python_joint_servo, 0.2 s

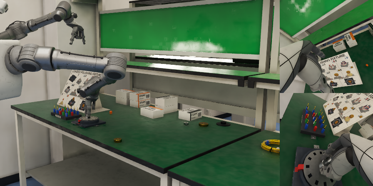R joints 53 75 -85 129 37 -32 49, 520 -214 54, -5 8 -100, 75 66 2, 15, tips 16 33 134, 26 63 135, 7 65 135, -11 47 60. L joints 101 34 -59 94 70 -100 77, 674 -29 478, 0 0 -100, -100 0 0, 73, tips 9 10 133, 17 -111 135, 7 -48 82, -11 -43 76. Torso joints 674. Base. Camera -944 -1372 515, 86 47 -18, 48 -88 0
right.servo_j([0.924, 1.316, -1.490, 2.244, 0.641, -0.552, 0.861])
right.gripper.move(0.015)
right.move_thumb(0.016, 0.033, 0.134)
right.move_index(0.026, 0.063, 0.135)
right.move_middle(0.007, 0.065, 0.135)
right.move_ring(-0.011, 0.047, 0.060)
left.servo_j([1.770, 0.593, -1.026, 1.639, 1.215, -1.744, 1.342])
left.gripper.move(0.073)
left.move_thumb(0.009, 0.010, 0.133)
left.move_index(0.017, -0.111, 0.135)
left.move_middle(0.007, -0.048, 0.082)
left.move_ring(-0.011, -0.043, 0.076)
torso.move(0.674)
base.move(0.000, 0.000, 0.000)

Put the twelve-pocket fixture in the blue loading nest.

right.servo_j([0.923, 1.314, -1.490, 2.239, 0.642, -0.549, 0.857])
right.gripper.move(0.000)
right.move_thumb(0.014, 0.050, 0.128)
right.move_index(0.024, 0.057, 0.133)
right.move_middle(0.006, 0.056, 0.130)
left.servo_j([1.770, 0.588, -1.033, 1.643, 1.209, -1.752, 1.358])
left.gripper.move(0.067)
left.move_thumb(0.009, 0.006, 0.134)
left.move_index(0.016, -0.108, 0.135)
left.move_middle(0.006, -0.048, 0.080)
left.move_ring(-0.011, -0.043, 0.071)
